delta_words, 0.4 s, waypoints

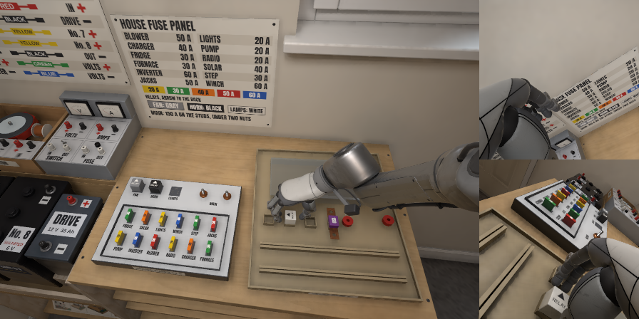R 114 669 372, 0 100 0, -100 0 8, 44, tips 14 21 134, 26 80 135, 7 81 136, -11 43 71. L -245 91 437, 0 100 0, -2 0 -100, 104, tips 9 10 133, 25 -112 135, 7 -113 135, -11 -113 131. Base. Camera 711, -2 76 65, 100 3 0

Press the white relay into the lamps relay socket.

R left 2 open 1t500500500r500500500 L left 1 tipaway 0 B500500500
